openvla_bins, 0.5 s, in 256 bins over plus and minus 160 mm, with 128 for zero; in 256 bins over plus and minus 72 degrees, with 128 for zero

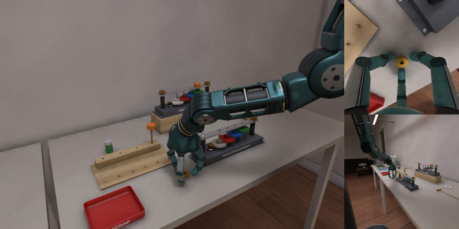R 39 178 692, 3 92 40, 70 26 -67, 39, tips 0 -28 152, 24 14 153, -24 14 152. Base. Camera 1257, -3 -92 -40

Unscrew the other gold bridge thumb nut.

129 98 117 128 130 129 69 128 128 128 128 128 128 128 128 128 128 128 128
